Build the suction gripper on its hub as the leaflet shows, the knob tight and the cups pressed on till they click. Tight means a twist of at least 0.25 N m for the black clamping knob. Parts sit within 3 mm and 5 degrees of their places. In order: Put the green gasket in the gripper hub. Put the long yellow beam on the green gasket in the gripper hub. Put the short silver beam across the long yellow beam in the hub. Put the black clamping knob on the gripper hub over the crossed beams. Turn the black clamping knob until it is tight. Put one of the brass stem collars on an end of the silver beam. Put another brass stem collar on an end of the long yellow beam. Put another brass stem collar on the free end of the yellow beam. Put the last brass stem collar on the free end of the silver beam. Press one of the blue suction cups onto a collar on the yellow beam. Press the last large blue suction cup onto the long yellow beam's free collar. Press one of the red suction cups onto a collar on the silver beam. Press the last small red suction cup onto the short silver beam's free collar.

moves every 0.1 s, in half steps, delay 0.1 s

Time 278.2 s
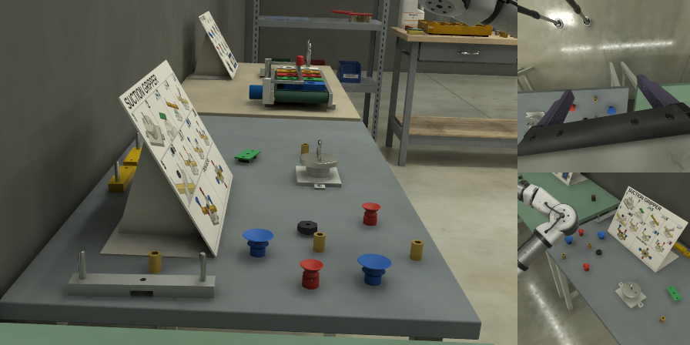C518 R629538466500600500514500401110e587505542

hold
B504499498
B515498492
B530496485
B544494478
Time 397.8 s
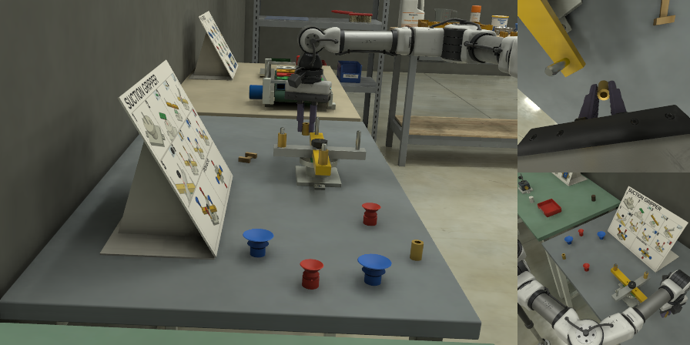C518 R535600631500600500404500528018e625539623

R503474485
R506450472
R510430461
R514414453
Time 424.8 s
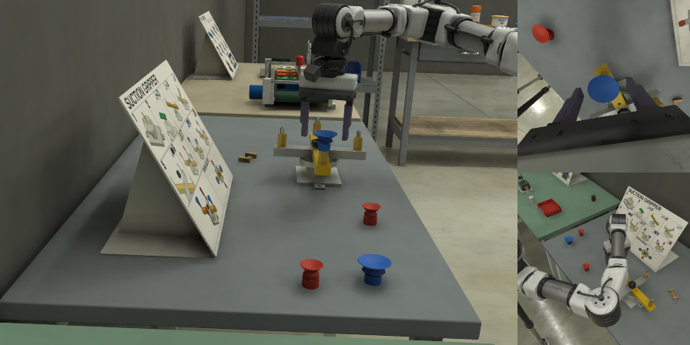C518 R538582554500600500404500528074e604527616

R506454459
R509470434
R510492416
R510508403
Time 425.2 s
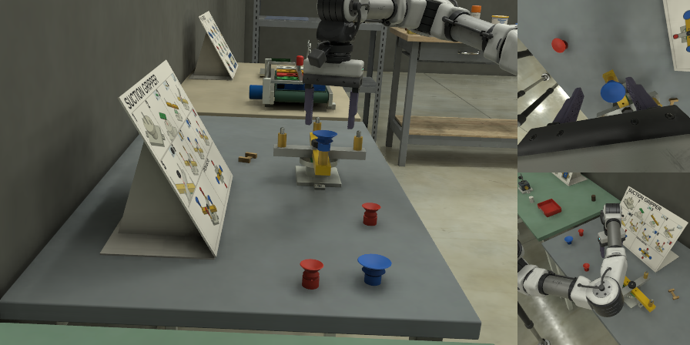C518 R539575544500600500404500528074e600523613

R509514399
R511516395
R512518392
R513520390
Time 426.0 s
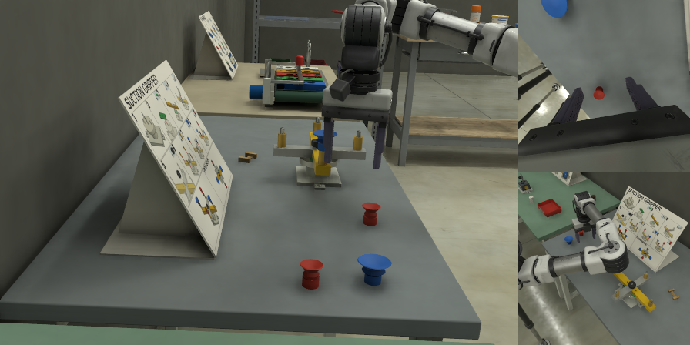C518 R544581500500600500404500528074e572520588

R514518395
R513518393
R512520396
R510526406
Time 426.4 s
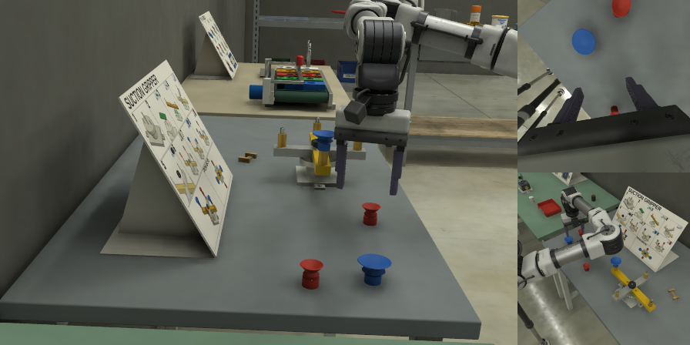C518 R547585477500600500404500528074e561522569

R509532417
R509544440
R506550462
R504546482
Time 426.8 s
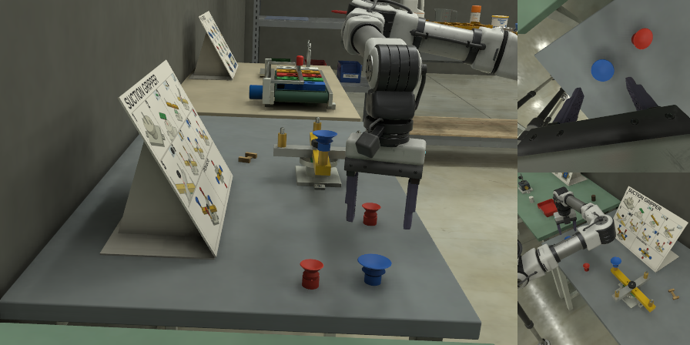C518 R549592463500600501404500528074e555525552

R502536493
R500520500
hold
hold
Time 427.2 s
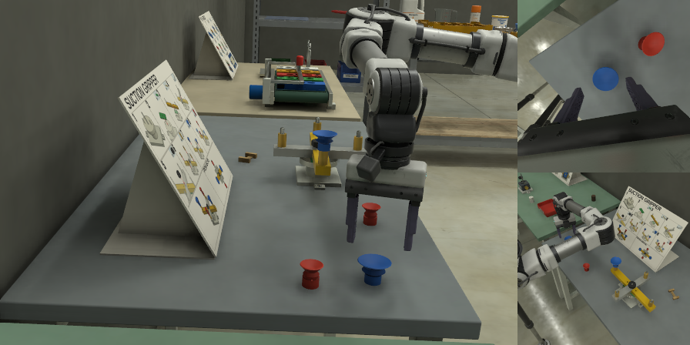C518 R550599460500600500404500528074e554529550

R500500500
R500502500
R500510500
R497520500
R496532498
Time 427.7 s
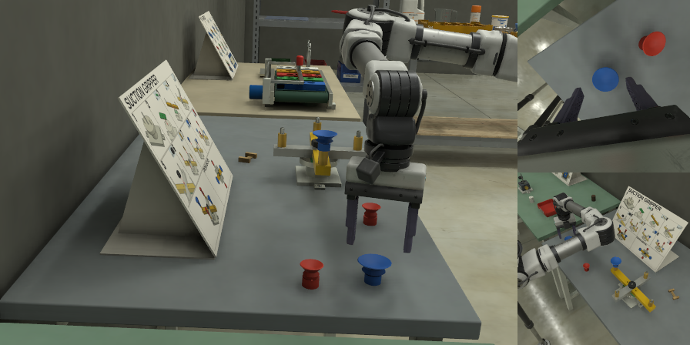C518 R550601460500600500404500528074e554529550

R496538498
R498534501
R500526500500500500460
R500516500500500500460
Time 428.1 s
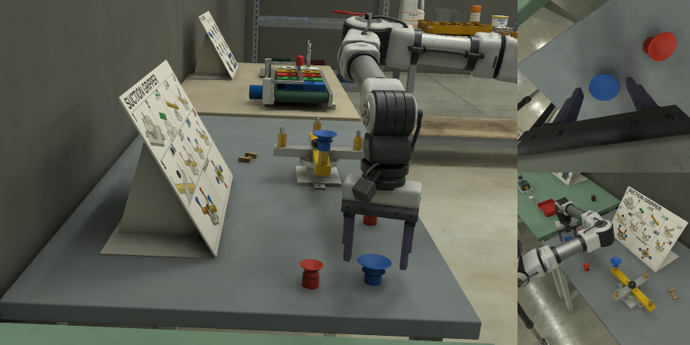C518 R549608460500600500404500528074e553533549

R500506500500500500460
R500500500500500500460
R500500500500500500460
R500500500500500500490
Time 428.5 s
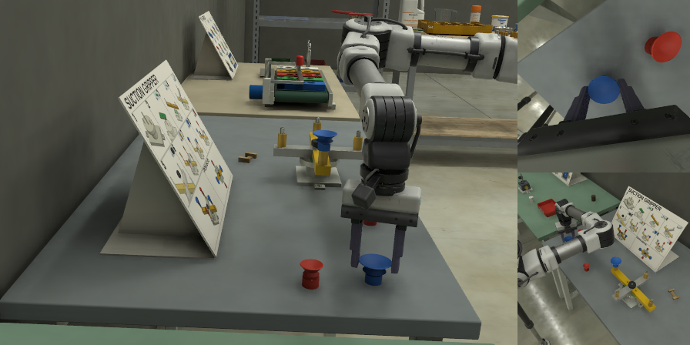C518 R549609460500600500404500528049e553534549

R500500500500500500490
R500500500500500500490
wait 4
R500488500
R500474503
R500454503
R501442502
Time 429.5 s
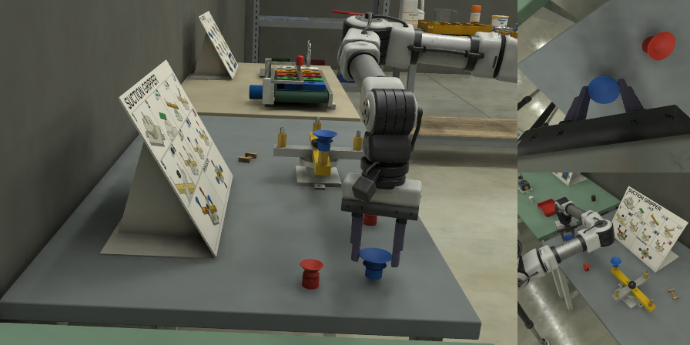C518 R549606461500600500404500528049e553532549

R500448500
R500464500
R500482500500500500500
hold
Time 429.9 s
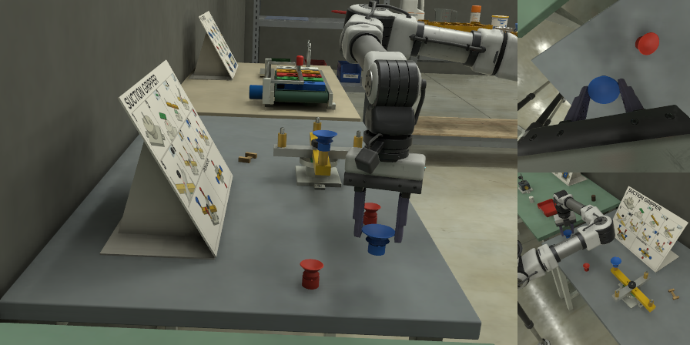C518 R549597461500600500404500528049e554527550

hold
hold
R500496513
R498488530
R497476558
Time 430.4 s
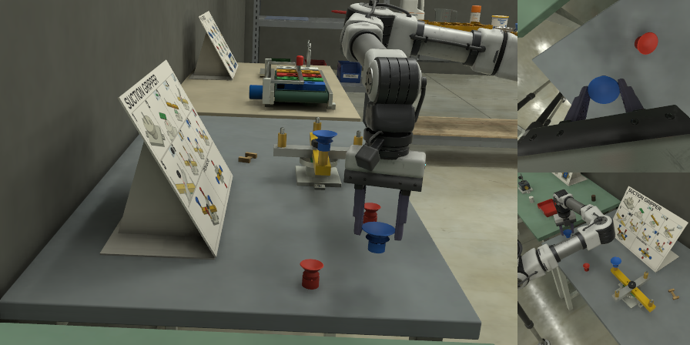C518 R549596461500600500404500528049e554527551

R496468582
R494464599e534486595
R490460604
R490460604
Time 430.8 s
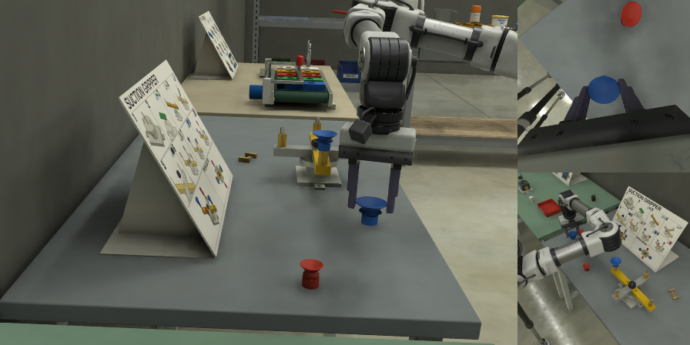C518 R548590477499600500404500528049e559523567

R492458603
R493458605
R496458608
R497460609
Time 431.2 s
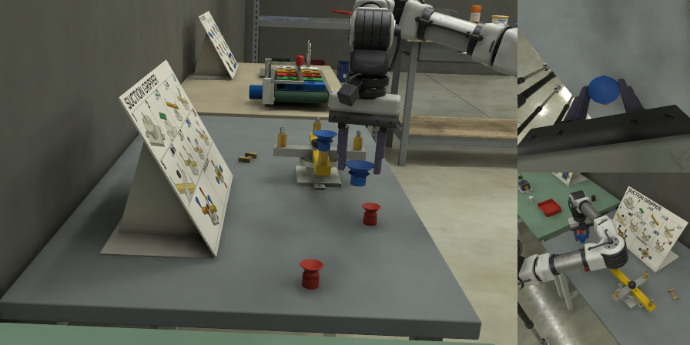C518 R546581499500600500404500528049e571520586

R494462609
R494468606
R494472606
R494474606e572508553
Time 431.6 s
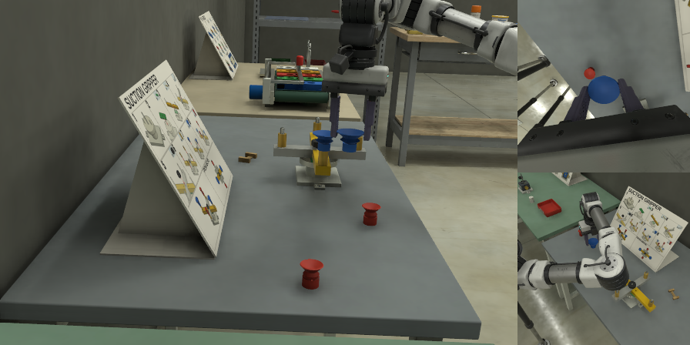C518 R545573522500600500404500528049e586518603

R494476606e570510547
R493482607e569512542
R491488611
R492494616
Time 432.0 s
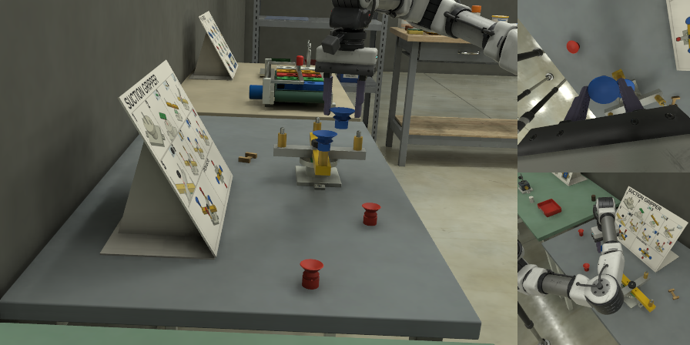C518 R544568544500600500404500528049e602520613

R493496617
R495498616
R495498613
R495500611e554482511
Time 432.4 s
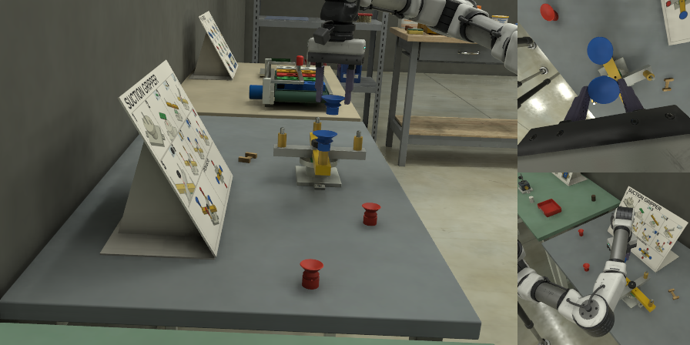C518 R542567569500600500404500528049e616523620

R495500613e549476507
R495500613
R494502612
R494508606
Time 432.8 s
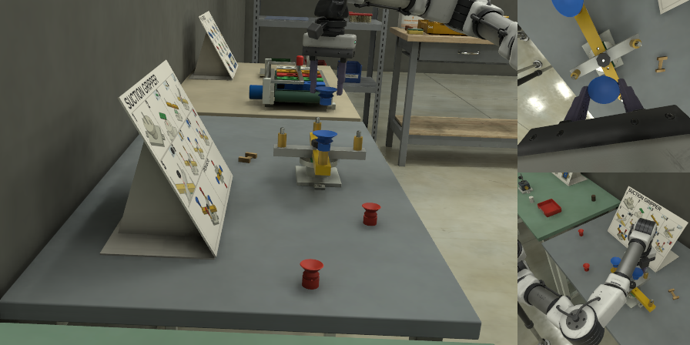C518 R541567590500600500404500528049e626521622

R494516596
R496532572
R496544547
R497544522
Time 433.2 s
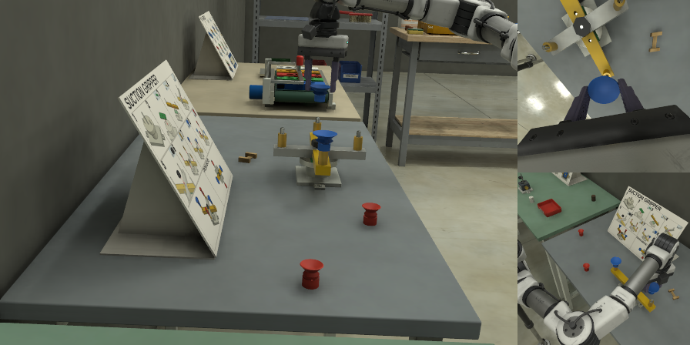C518 R540570613500600499404500528049e629524623

R498536507
R499520498
hold
hold
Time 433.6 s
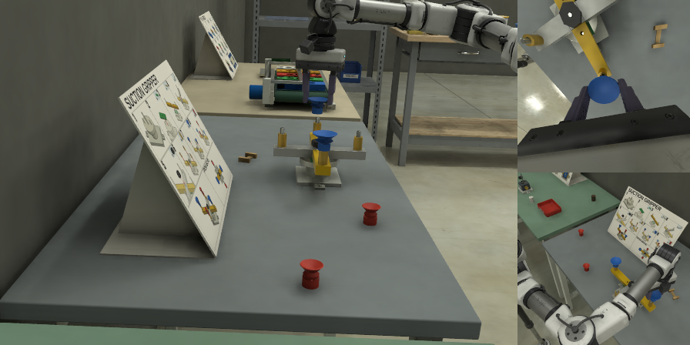C518 R539578615500600500404500528049e629528623

R500500500
hold
R502506499
R503508498
R503510498
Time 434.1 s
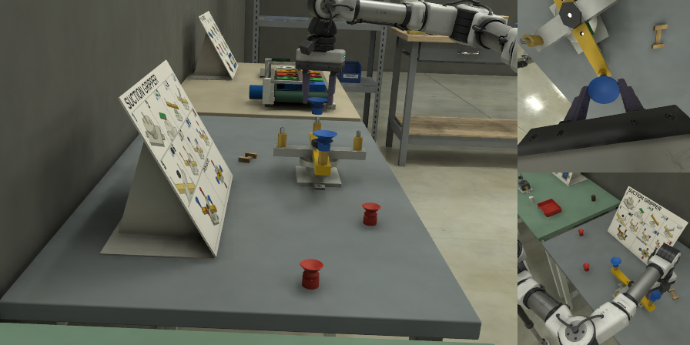C518 R539578615500600500404500528049e629528623

R502510499
R500510500
R500510500
R500512500
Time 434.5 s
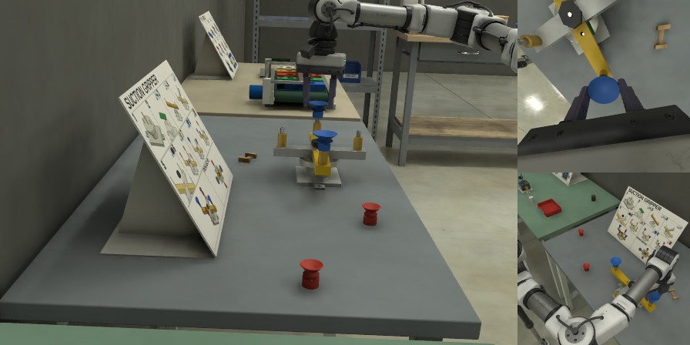C518 R540580615500600500404500528049e629529624

R500512500
R500510500
R500508500
hold
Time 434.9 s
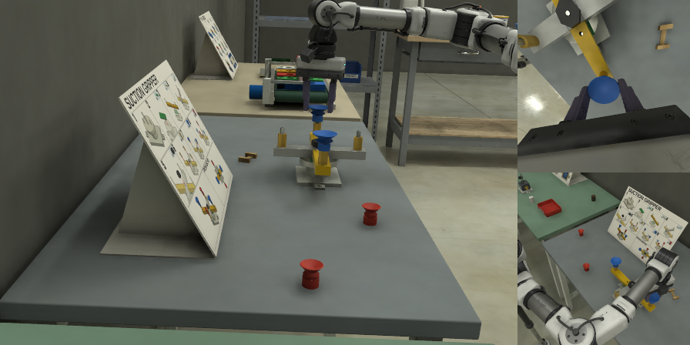C518 R540583615500600500404500528049e629530624

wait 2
R500506500
R500510500
R500514500
R497518500
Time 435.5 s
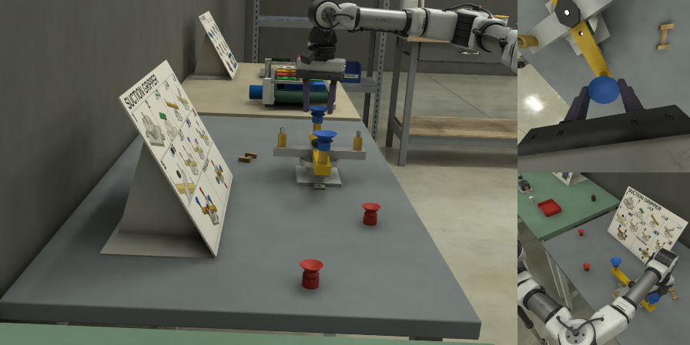C518 R540583615500600500404500528049e630531624

hold
hold
R500512500
R500506500
R500502500
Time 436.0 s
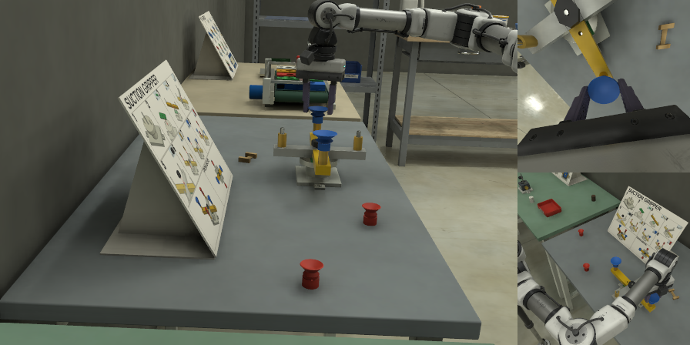C518 R540583615500600500404500528049e629531624

R500500500
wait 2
R500502500500500500521
hold
R500504500
hold
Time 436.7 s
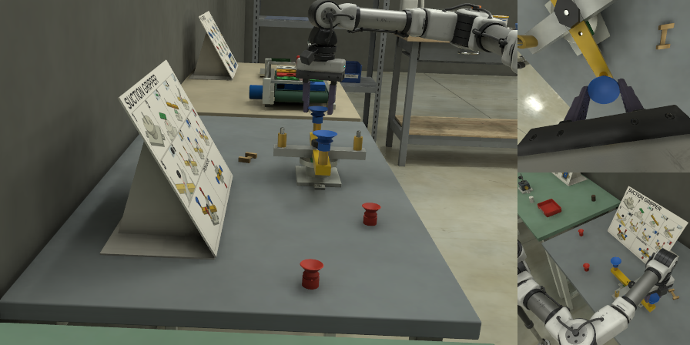C518 R540583615500600500404500528049e630531624

hold
hold
hold
hold
R498484501
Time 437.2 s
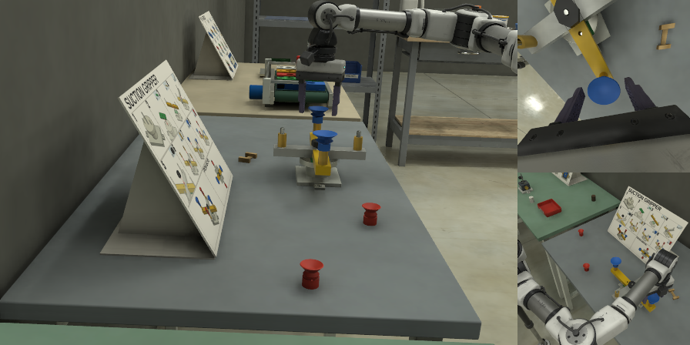C518 R540584615500600500404500528070e630531624

R500468497
R508456478
R519454457
R532472431
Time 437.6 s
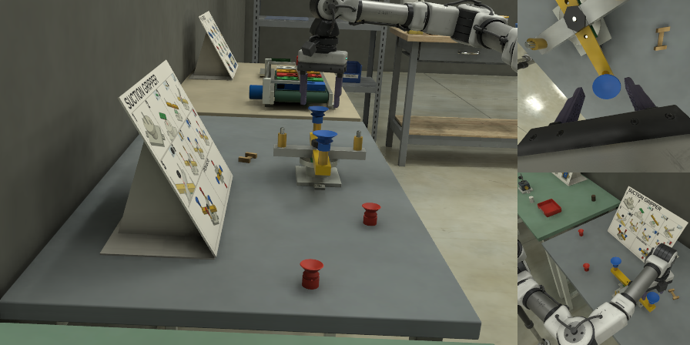C518 R541577612500600500404500528070e630528624

R540496412500500500488
R543514403
R543518400
R546518397
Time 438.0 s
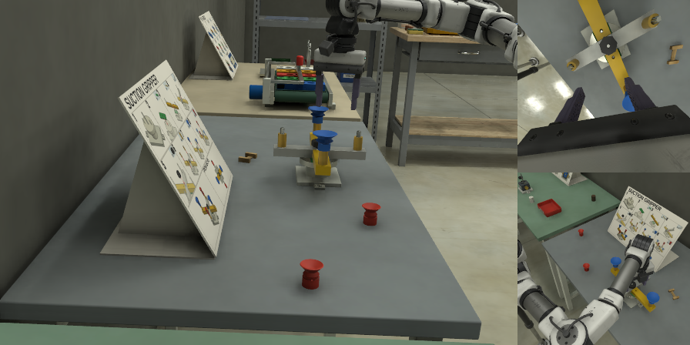C518 R548576596499600501404499528070e634526624

R545516396
R540518395
R531520394
R524520392
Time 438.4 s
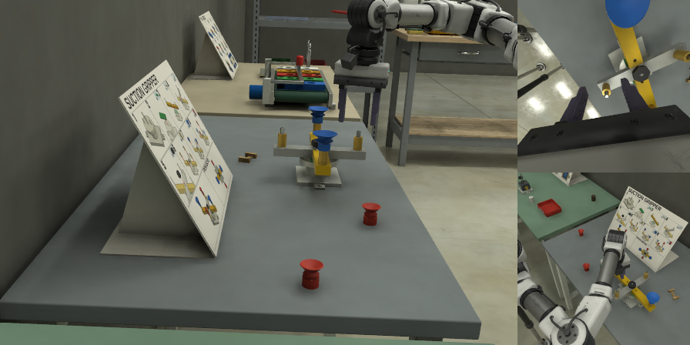C518 R557579575499600501404499528058e633525624

R517520392
R508520390e415504483
R499518389
R492518389
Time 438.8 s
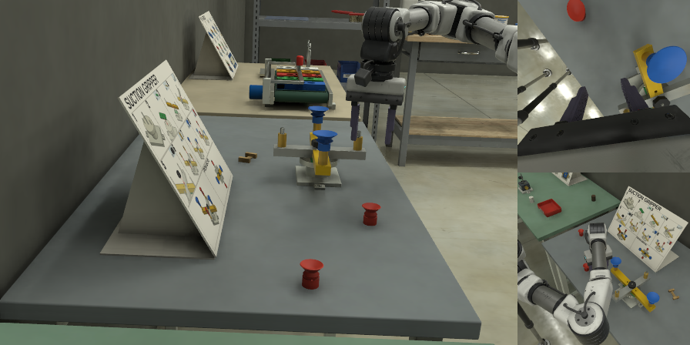C518 R561584549500600501404499528058e619525621

R487518393
R489524402
R490534413
R494544434
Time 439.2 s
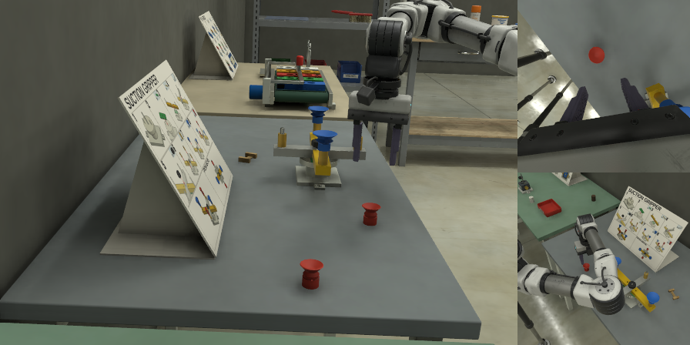C518 R559588530500600501404500528058e597524611

R497550454
R498546478
R499536496
R500520500
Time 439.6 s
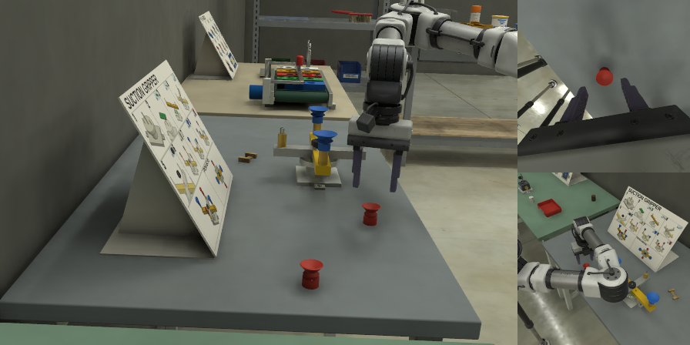C518 R558599519500600501404500528058e586528605

hold
hold
hold
R498508501
R497518500
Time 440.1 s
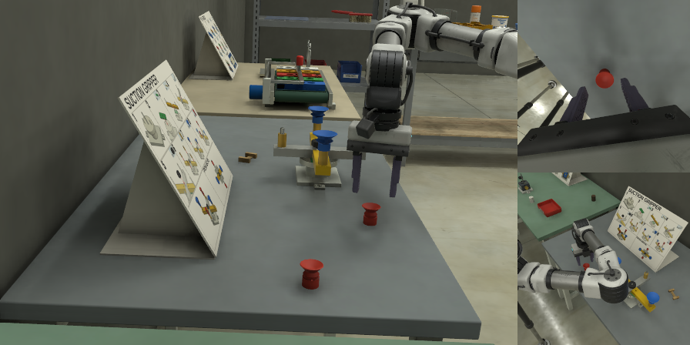C518 R559600519500600500404500528058e586529605

R497530500
R499538498
R499536498
R498528501500500500460
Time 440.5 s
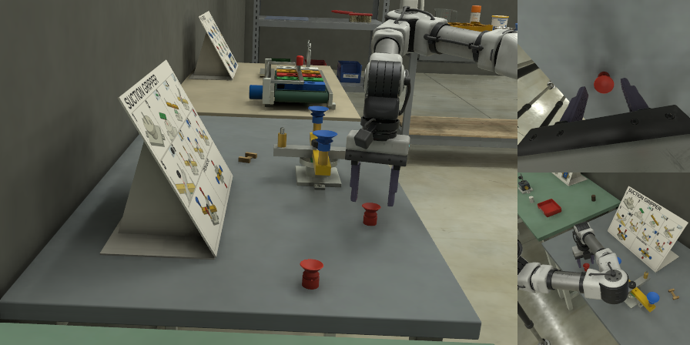C518 R558606519500600500404500528058e585532604

R498514501500500500460
R500506500500500500460
R502502499500500500460
R500500500500500500460
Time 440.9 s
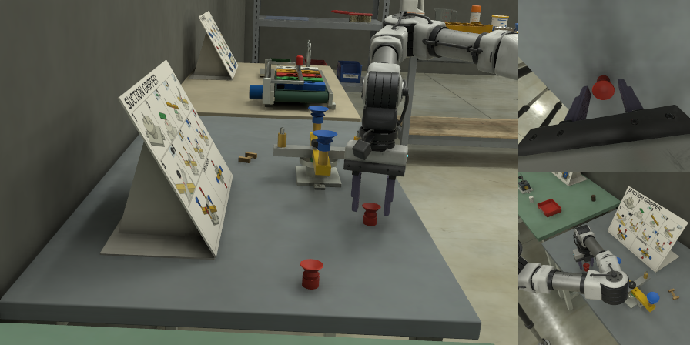C518 R558610519500600500404500528048e584534604

R500500500
hold
hold
R499488498
R499472498
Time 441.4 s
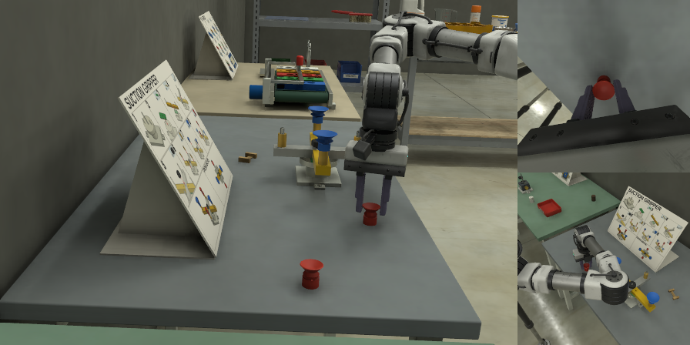C518 R558610519500600500404500528034e584534604

R498450501
R498438504
R500446503
R500464500
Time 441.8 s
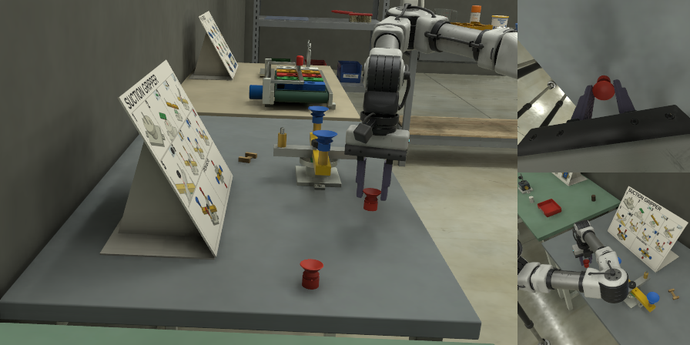C518 R558601519500600500404500528034e586529604

R500482500
hold
hold
hold
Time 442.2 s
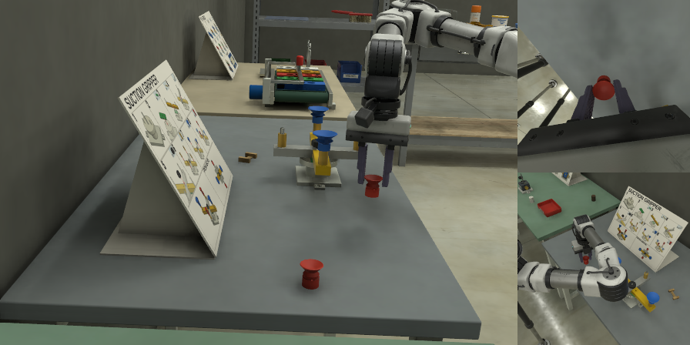C518 R558596519500600500404500528034e586526605

R500496513
R503492530e529502521
R504482558e557498540
R503472579e577496549
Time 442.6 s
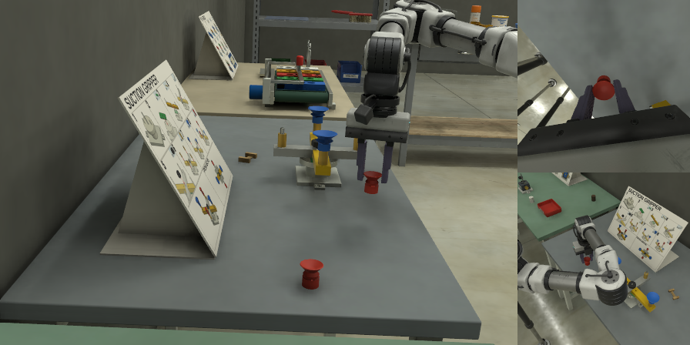C518 R558595522500600500404500528034e589526607

R504462596
R505460603
R503460604
R503460604
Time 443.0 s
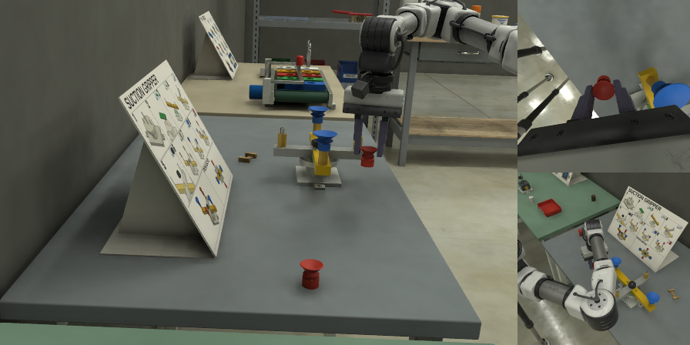C518 R559588541499600500404500528034e608525617

R506462605
R506462605
R503462602
R501464598
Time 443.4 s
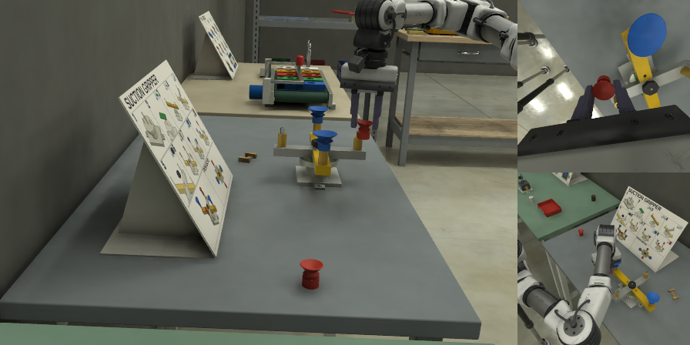C518 R560578566500600500404500528034e628523623

R502478590
R504494576
R502514544
R501526514
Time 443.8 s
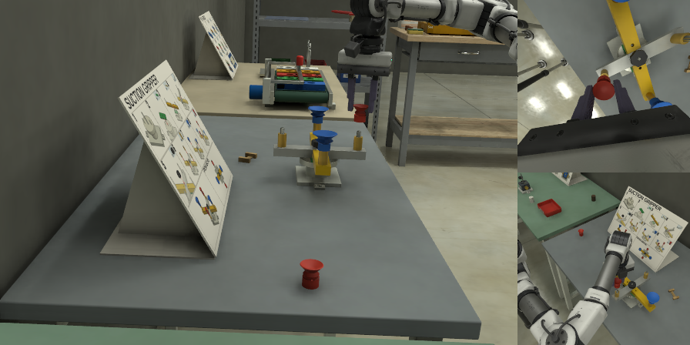C518 R560575583500600500404500528034e640523624

R500520500
hold
R500500500
hold
R500502500
R500506500
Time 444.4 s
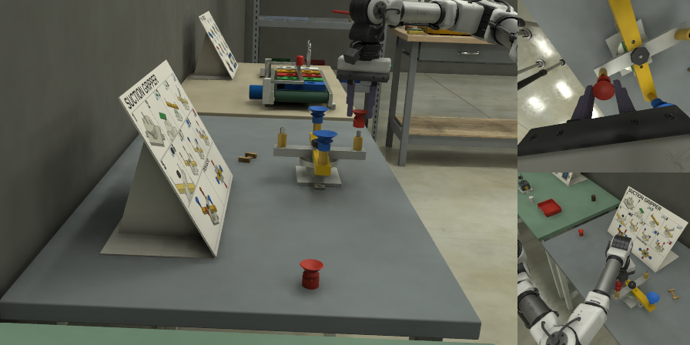C518 R560578584500600500404500528034e641525624

R502510499
R502510499
R502510499
R502510499
